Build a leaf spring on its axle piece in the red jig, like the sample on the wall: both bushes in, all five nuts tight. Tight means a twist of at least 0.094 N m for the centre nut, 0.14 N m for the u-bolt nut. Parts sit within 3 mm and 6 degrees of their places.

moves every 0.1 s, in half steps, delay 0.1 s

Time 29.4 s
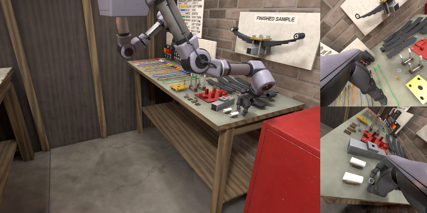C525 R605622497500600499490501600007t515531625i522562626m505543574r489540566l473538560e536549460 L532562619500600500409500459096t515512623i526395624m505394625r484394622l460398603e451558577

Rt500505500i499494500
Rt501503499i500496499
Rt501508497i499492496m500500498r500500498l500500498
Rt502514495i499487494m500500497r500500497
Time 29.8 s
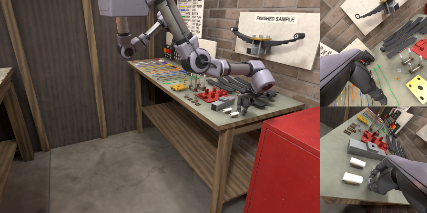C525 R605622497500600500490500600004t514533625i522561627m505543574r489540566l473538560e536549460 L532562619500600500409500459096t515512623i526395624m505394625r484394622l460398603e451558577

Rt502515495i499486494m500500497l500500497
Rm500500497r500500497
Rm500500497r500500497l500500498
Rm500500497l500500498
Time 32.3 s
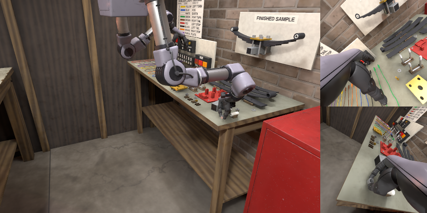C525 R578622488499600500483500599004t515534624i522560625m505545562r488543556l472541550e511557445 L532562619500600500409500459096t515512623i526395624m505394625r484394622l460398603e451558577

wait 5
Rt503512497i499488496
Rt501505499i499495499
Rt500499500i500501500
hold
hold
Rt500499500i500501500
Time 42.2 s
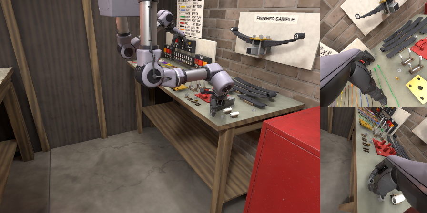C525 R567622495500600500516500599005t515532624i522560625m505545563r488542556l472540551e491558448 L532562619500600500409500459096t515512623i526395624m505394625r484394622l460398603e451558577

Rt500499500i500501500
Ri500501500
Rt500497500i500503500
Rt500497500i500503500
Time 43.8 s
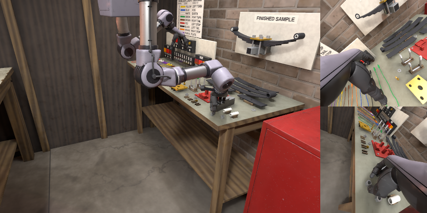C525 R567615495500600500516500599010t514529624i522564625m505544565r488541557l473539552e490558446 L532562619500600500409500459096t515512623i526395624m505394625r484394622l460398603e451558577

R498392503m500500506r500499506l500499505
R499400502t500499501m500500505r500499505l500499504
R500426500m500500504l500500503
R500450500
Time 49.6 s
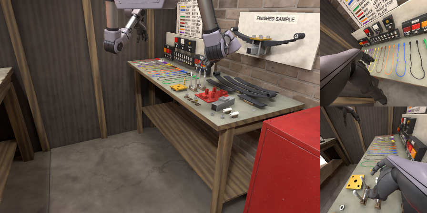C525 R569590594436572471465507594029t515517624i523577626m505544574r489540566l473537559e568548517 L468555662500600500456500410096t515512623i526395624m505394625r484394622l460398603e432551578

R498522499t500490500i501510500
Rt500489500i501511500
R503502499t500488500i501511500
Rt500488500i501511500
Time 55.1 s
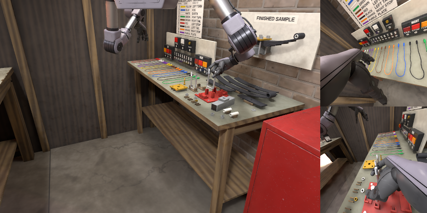C525 R574592556436571471466507594027t514517623i523572624m505544563r488542556l473539552e584531478 L468555662500600500456500410096t515512623i526395624m505394625r484394622l460398603e432551578

hold
hold
hold
R502500501
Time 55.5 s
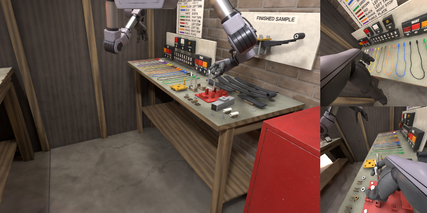C525 R575592555435571471466507594027t514517623i523572624m505545563r488543555l472539551e584531478 L468555662500600500456500410096t515512623i526395624m505394625r484394622l460398603e432551578

hold
hold
hold
R498502499501502498500
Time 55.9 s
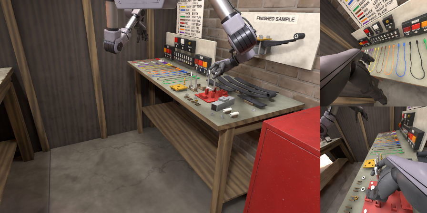C525 R575592555435571471466507594027t514517623i523572624m505545563r488543555l472539551e584531478 L468555662500600500456500410096t515512623i526395624m505394625r484394622l460398603e432551578

R495504497502506497500
R492508495503508495500t504518497l500501499
R493508496503508495500
R496510500500506496500
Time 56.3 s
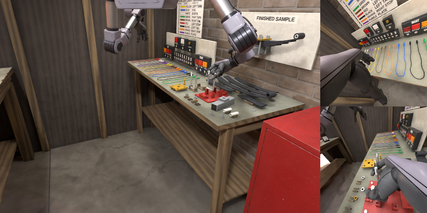C525 R574594555436573475470507595027t514517623i523572624m505545563r488543555l472540551e583530475 L468555662500600500456500410096t515512623i526395624m505394625r484394622l460398603e432551578

R499510502
R499512502
R500510500
R501510498
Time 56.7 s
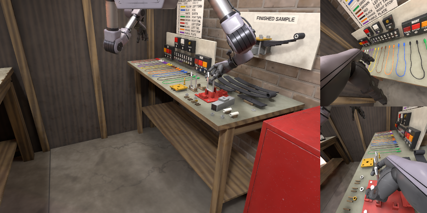C525 R573596555437573476472507596026t515517623i523572624m505545563r488543555l472540550e581531475 L468555662500600500456500410096t515512623i526395624m505394625r484394622l460398603e432551578

R500510500
R500510500
R500510500
R500510500
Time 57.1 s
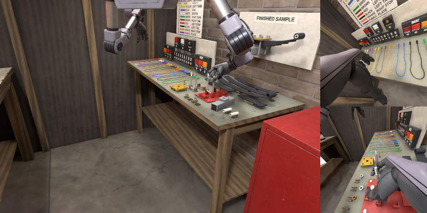C525 R573598555437573476472507596026t515517623i523572624m505545563r488543555l472540550e580533476 L468555662500600500456500410096t515512623i526395624m505394625r484394622l460398603e432551578

R500510500
R502510501
R502510501
R499510502
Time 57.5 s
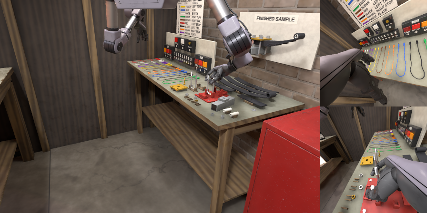C525 R573600555437573476472507596026t515517623i523572624m505545563r488543555l472540550e579534477 L468555662500600500456500410096t515512623i526395624m505394625r484394622l460398603e432551578

R497510501
R499510502
R499508502
hold
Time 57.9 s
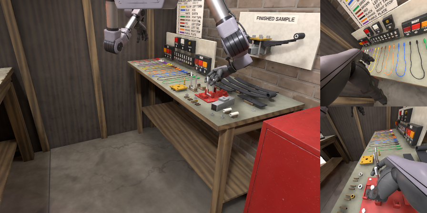C525 R573603555437573476472507596026t515517623i523572624m505545563r488543555l472540550e577536479 L468555662500600500456500410096t515512623i526395624m505394625r484394622l460398603e432551578

hold
R500502500t502515498i499485497
Rt501506499i500493499
Rt500499500i500500501
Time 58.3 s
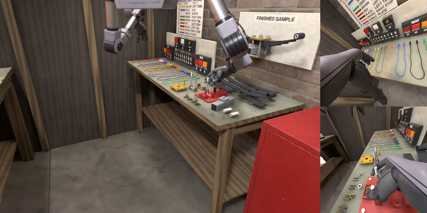C525 R573603555437573476472507596027t515517623i523572624m505545563r488543555l472540550e577536479 L468555662500600500456500410096t515512623i526395624m505394625r484394622l460398603e432551578

Ri500501500
hold
Rt500501500i500500499
Rt500499500i500501500
Rt500495501i500507501m500499502r500499502l500499502
Rt500490501i501514501m500499506r500499505l501498505
Rt500486501i501516501r500498508l501497506
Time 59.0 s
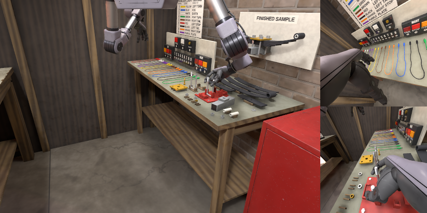C525 R573603555437573476472507596038t515509624i524581625m505544565r488542557l472539552e577536479 L468555662500600500456500410096t515512623i526395624m505394625r484394622l460398603e432551578

Ri501513500m500500506r500498506l500498505
Rt500494500m500500506r500499505l500500504
Ri500502500r500500503l500500503
Rm500500503
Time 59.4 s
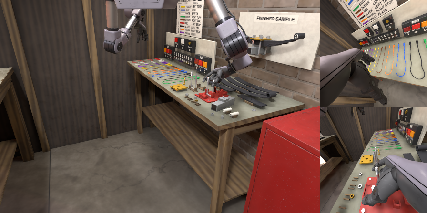C525 R573603555437573476472507596055t515499624i525593625m505544573r489540565l473538558e577536479 L468555662500600500456500410096t515512623i526395624m505394625r484394622l460398603e432551578

Rm500500502
Rr500500501
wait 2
R500476500
R499450502i500501500
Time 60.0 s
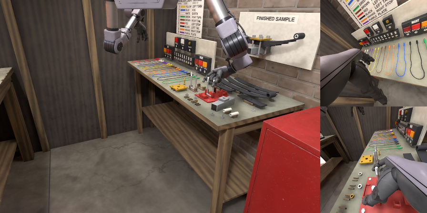C525 R573601555437573476472507596055t515499624i525593625m505544574r489540566l473537559e578535478 L468555663500600500456500410096t515512623i526395624m505394625r484394622l460398603e432551578

R487432520500498500500
R470432547501498503500
R449454588500496504500t500498500i500502500
R434480617498494503500t500499500i500501500
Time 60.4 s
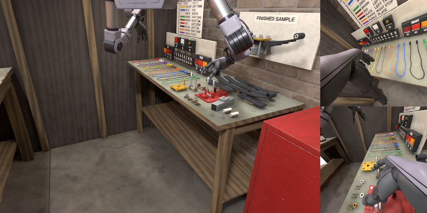C525 R568589564437573475470507595056t515498624i525594625m505544574r489540566l473537559e577537481 L468556662500600500456500410096t515512623i526395624m505394625r484394622l460398603e432551578

R427496627498494503500t500497500i500503500
R437502612498494503500
R459518573
R476532534499498502500
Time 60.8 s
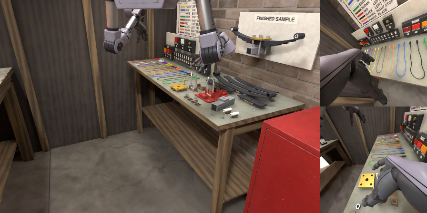C525 R555590587435571471466507594060t514496624i525597625m505544574r489540566l473537559e557551507 L468555663500600500456500410096t515512623i526395624m505394625r484394622l460398603e433551578

R492528505
hold
hold
R498500499
hold
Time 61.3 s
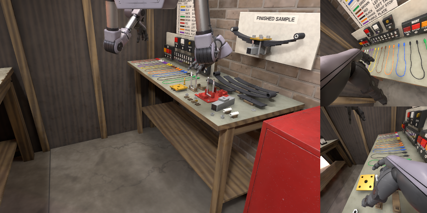C525 R554593587435571471466508594060t514495624i525597625m505544574r489540566l473537559e555551509 L468555662500600500456500410096t515512623i526395624m505394625r484394622l460398603e432551578

hold
hold
R498514499500498500500
R497528501
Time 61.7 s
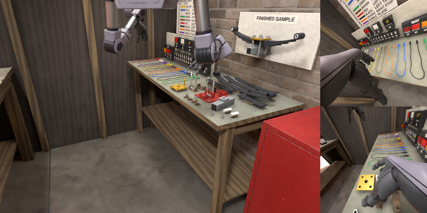C525 R554593587435571471466508594060t514495624i525597625m505544574r489540566l473537559e555551510 L468555662500600500456500410096t515512623i526395624m505394625r484394622l460398603e432551578

R497536501
R500534500
R501532498
R501528498
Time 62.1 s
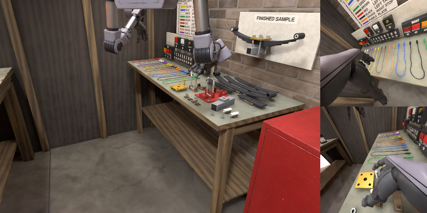C525 R553601587435570470465508593060t514495624i525597625m505544574r489540566l473537559e554551512 L468555662500600500456500410096t515512623i526395624m505394625r484394622l460398603e432551578

R500516500
R500506500
hold
Rt501503500i500497500
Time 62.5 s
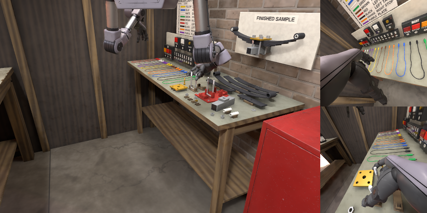C525 R553604587436571470465508593060t514495624i525597625m505544574r489540566l473537559e554552512 L468555662500600500456500410096t515512623i526395624m505394625r484394622l460398603e432551578

Rt500506500i499494500
hold
Rt500506500i499494500
Rt500506500i499494500
Rt500506500i499494500
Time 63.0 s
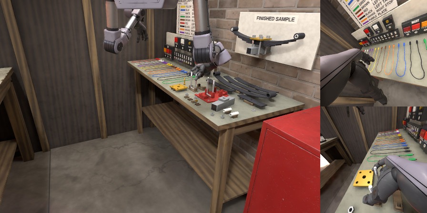C525 R554604587436571470465508594050t515502624i524590625m505544574r489540566l473537559e554552512 L468555662500600500456500410096t515512623i526395624m505394625r484394622l460398603e432551578

Rt500506500i499494500
Rt500505500i499494500
Rt500505500i499495500
Ri499495500
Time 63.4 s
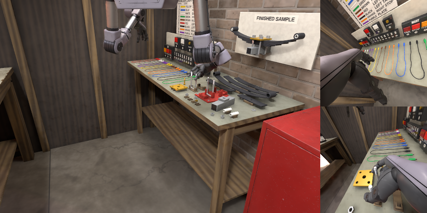C525 R554604587436571470465508594039t515509624i524582626m505544574r489540566l473537559e554552512 L468555662500600500456500410096t515512623i526395624m505394625r484394622l460398603e432551578

Rt500503500i499495500
Rt500503500i499495500
Ri499495500
Ri500497500
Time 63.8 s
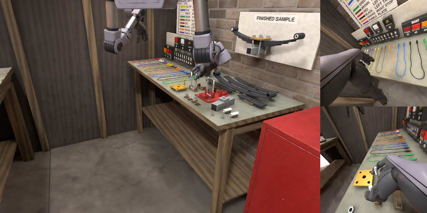C525 R554603587436571470465508594033t515512624i523576626m505544574r489540566l473537559e554552512 L468555662500600500456500410096t515512623i526395624m505394625r484394622l460398603e432551578

Rt500510499i499490498m500500498r500500498l500500499
Rt501519498i498483496m500500497r500500497l500500497
Rt502521497i499480495m500500497
Rt502523497i498480496m500500497r500500497
Rt502522496m500500497r500500497l500500498
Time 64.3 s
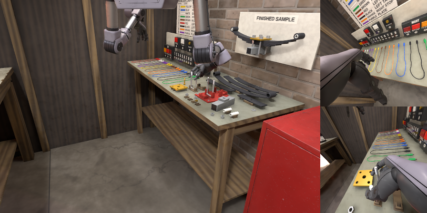C525 R554604587436571470465508594028t515515624i523572624m505544571r489540563l473537556e554552512 L468555662500600500456500410096t515512623i526395624m505394625r484394622l460398603e432551578

Rt502521497m500500497l500500498
Rm500500497r500500497l500500498
R500496500m500500497l500501498
R500476500
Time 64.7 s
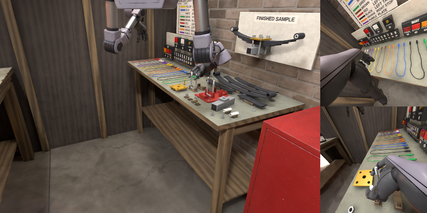C525 R553603587436571470465508594028t514516624i523572625m505544567r489540559l473538554e554552512 L468555662500600500456500410096t515512623i526395624m505394625r484394622l460398603e432551578

R506454494m500500497r500501497l500501498
R537448471
R573454444
R601470422t504520497m500501498r500501499l500501499
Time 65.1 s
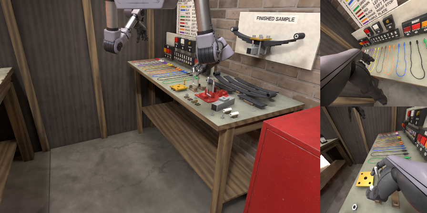C525 R560594581436571470465508593027t513516624i523572625m505544564r488541557l473538552e562549503 L468555663500600500456500410096t515512623i526395624m505394625r484394622l460398603e432551578

R612484417
R612488417
R600486428
R572498449
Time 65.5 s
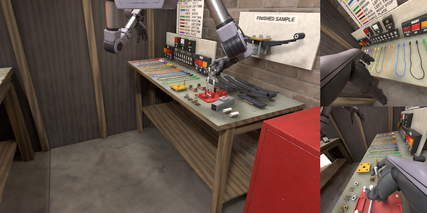C525 R582591565436571470465508594028t514516624i523572625m505545563r488542556l472539551e585535489 L468555662500600500456500410096t515512623i526395624m505394625r484394622l460398603e432551578

R541510472
R516512489
R505506496
hold
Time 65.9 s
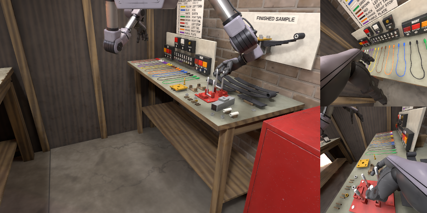C525 R588592561436571470465508594028t514516624i523572625m505545563r488542556l472539551e589533488 L468555662500600500456500410096t515512623i526395624m505394625r484394622l460398603e432551578

hold
R500498500
hold
R500498500
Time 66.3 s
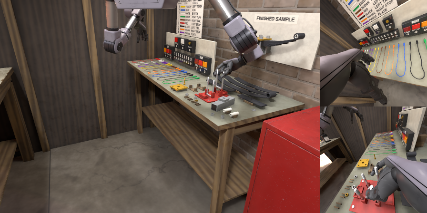C525 R588592561436571470465508593028t514516624i523572625m505545563r488542556l472539551e589533488 L468555662500600500456500410096t515512623i526395624m505394625r484394622l460398603e432551578

hold
hold
hold
R498500499
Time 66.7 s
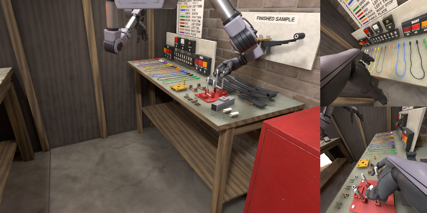C525 R588592561436571470465508593028t514516624i523572625m505545563r488542556l472539551e589533488 L468555662500600500456500410096t515512623i526395624m505394625r484394622l460398603e432551578

R496504500502502501500
R493508500
R493510500500502500500
R496510500
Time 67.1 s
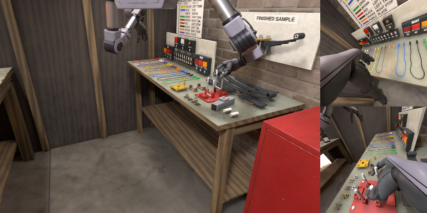C525 R587594561435570472466507594028t514516624i523572625m505545563r488542556l472539551e588533487 L468555662500600500456500410096t515512623i526395624m505394625r484394622l460398603e432551578

R500510500500502500500
R500510500
R500510500
R498510499
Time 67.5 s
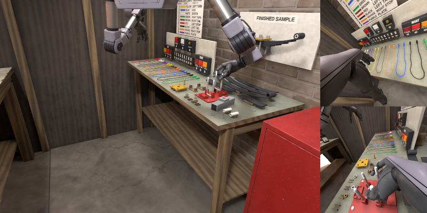C525 R586596561435570472467507594028t514516624i523572625m505545563r488542556l472539551e587534488 L468555662500600500456500410096t515512623i526395624m505394625r484394622l460398603e432551578

R499510502
R499510502
R501512503
R501512503
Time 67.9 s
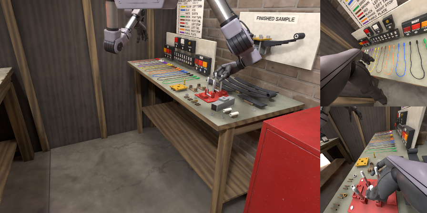C525 R586598561435570472467507594028t514516624i523572625m505545563r488542556l472539551e585536489 L468555662500600500456500410096t515512623i526395624m505394625r484394622l460398603e432551578

R501510503
R500510500
R500512500
R499512502
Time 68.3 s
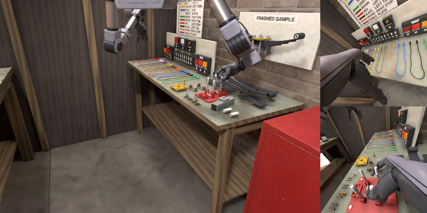C525 R586601561435570472467507594028t515516624i523572625m505545563r488542556l472539551e584537491 L468555662500600500456500410096t515512623i526395624m505394625r484394622l460398603e432551578

R499510502
R499510502
R499510502
hold
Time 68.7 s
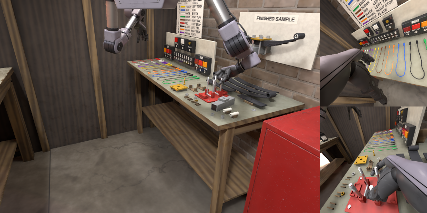C525 R586603561435570472467507594028t515515624i523572625m505545563r488542556l472539551e583538492 L468555662500600500456500410096t515512623i526395624m505394625r484394622l460398603e432551578

R500502500
R500500500
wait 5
R498500499t501511499i499491499
Rt501500500i500499500
Rt500499500i500501500
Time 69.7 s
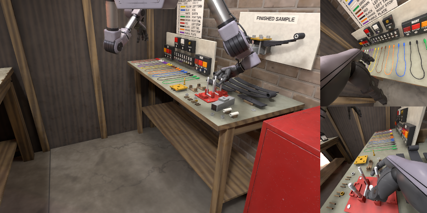C525 R586603561435570472467507594029t515515624i523573625m505545563r488542556l472539551e583538492 L468555662500600500456500410096t515512623i526395624m505394625r484394622l460398603e432551578

hold
Rt500501500
Rt501500500i500499500
Rt500496500i500504500m500500501
Rt500491500i501512500m500499505r500499505l500499504
Rt500486500i502518500m500500506
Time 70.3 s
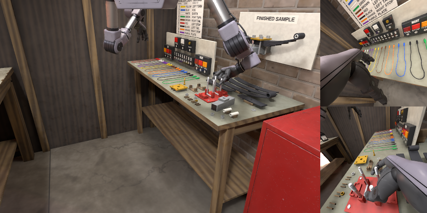C525 R586603561435570472467507594038t515509624i523579625m505544564r488542557l472539552e583538492 L468555662500600500456500410096t515512623i526395624m505394625r484394622l460398603e432551578

Rt500488500i501515500m500500506r500500506l500499505
Rm500500506r500499505l500499504
Rt500499500m500499505r500499505l500499504
hold
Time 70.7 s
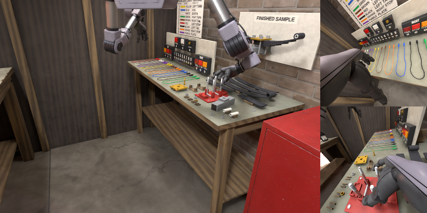C525 R586603561435570472467507594056t515497624i525593625m505544572r489540564l473538558e583538492 L468555662500600500456500410096t515512623i526395624m505394625r484394622l460398603e432551578

hold
Rm500500501
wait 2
R501476503
R501454503
R502444501
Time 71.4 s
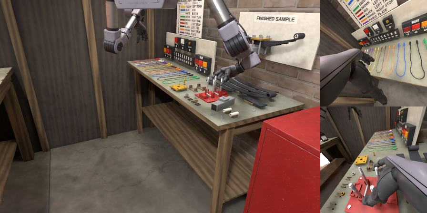C525 R586600561435571472467507594055t515499624i525594625m505544574r489540566l473537559e585536490 L468555662500600500456500410096t515512623i526395624m505394625r484394622l460398603e432551578

R500450500
R500470500
hold
R499498502
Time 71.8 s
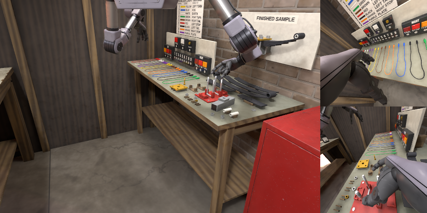C525 R586592561435571472467507594055t515499624i525594625m505544574r489540566l473537559e588532486 L468555662500600500456500410096t515512623i526395624m505394625r484394622l460398603e432551578

hold
Ri500500501
Rt500499501i500502501
Rt500496501i500505501
Rt500492500i501508500
